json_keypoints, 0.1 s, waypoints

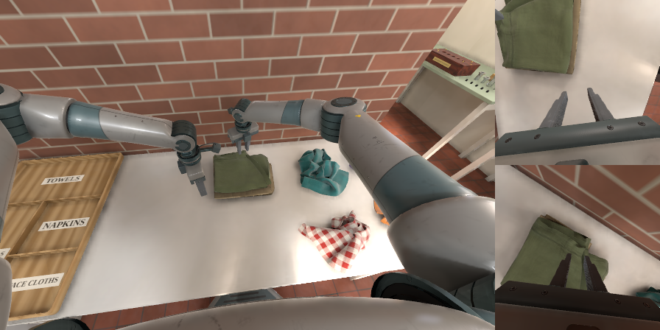R 755 -57 919, 18 0 -98, 37 -93 6, 31. L 523 126 973, 0 0 -100, -96 -27 0, 50. Base. Head -7 51. Camera 134 -8 1564, 63 -7 -78, -11 -99 0
{"right": {"points": [733.2, -57.8, 1037.4, 745.2, -33.6, 917.7, 764.4, -81.2, 921.1]}, "left": {"points": [523.3, 126.0, 1092.7, 489.5, 116.6, 972.7, 557.2, 135.2, 972.7]}, "base": [0.0, 0.0, 0.000], "head": [-0.114, 0.884]}

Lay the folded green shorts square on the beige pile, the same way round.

{"right": {"points": [740.8, -57.0, 1031.1, 760.6, -30.1, 912.8, 771.5, -81.9, 914.7]}, "left": {"points": [523.2, 126.0, 1092.6, 489.2, 116.6, 972.6, 557.1, 135.4, 972.6]}, "base": [0.0, -0.7, 0.000]}
